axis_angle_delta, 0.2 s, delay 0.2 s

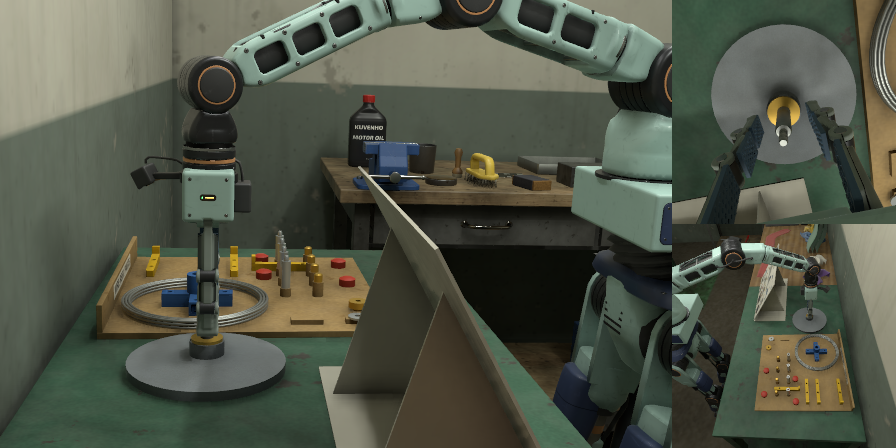R 682 180 929, 0 0 -100, 2 -100 0, 54. Base. Camera 640 1147 1249, -12 -97 -21, -99 11 4

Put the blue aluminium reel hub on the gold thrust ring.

position: 0.1 0.0 4.9; rotation: 0.60 0.80 0.08 0.1
base: 0.0 0.0 0.0
